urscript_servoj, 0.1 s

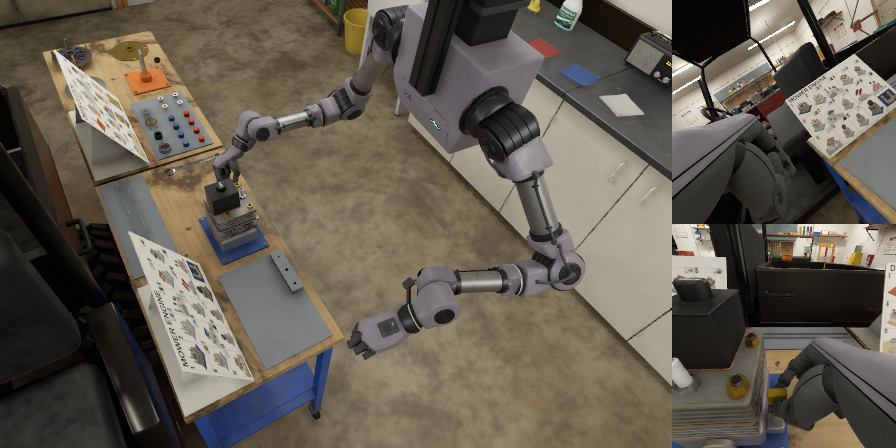R joints 0 21 91 40 -49 21, 505 -334 110, 10 52 -85, 96 -28 -6, 1, tips 14 34 124, 21 54 125, 5 45 63, -12 43 56, -28 40 51. L joints -25 41 124 23 -36 24, 436 359 246, 32 -14 -94, -94 9 -34, 0, tips 21 -44 80, 20 -47 125, 5 -44 74, -11 -40 66, -27 -37 60. Torso joints 644. Base. Camera 766 691 1256, -35 -51 -78, -88 47 9
servoj([0.0001, 0.3750, 1.5798, 0.7024, -0.8583, 0.3741]) # right
rq_move(253) # right
set_thumb([0.014, 0.034, 0.124]) # right
set_index([0.021, 0.054, 0.125]) # right
set_middle([0.005, 0.045, 0.063]) # right
set_ring([-0.012, 0.043, 0.056]) # right
set_little([-0.028, 0.040, 0.051]) # right
servoj([-0.4282, 0.7223, 2.1556, 0.4021, -0.6262, 0.4146]) # left
rq_move(255) # left
set_thumb([0.021, -0.044, 0.080]) # left
set_index([0.020, -0.047, 0.125]) # left
set_middle([0.005, -0.044, 0.074]) # left
set_ring([-0.011, -0.040, 0.066]) # left
set_little([-0.027, -0.037, 0.060]) # left
set_torso([0.644])
set_base([0.000, 0.000, 0.0000])

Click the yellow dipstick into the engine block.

servoj([-0.0023, 0.3747, 1.5813, 0.6975, -0.8596, 0.3759]) # right
rq_move(255) # right
set_thumb([0.017, 0.057, 0.115]) # right
set_index([0.020, 0.036, 0.116]) # right
servoj([-0.4291, 0.7218, 2.1562, 0.4015, -0.6262, 0.4148]) # left
set_thumb([0.021, -0.045, 0.081]) # left
set_index([0.021, -0.047, 0.125]) # left
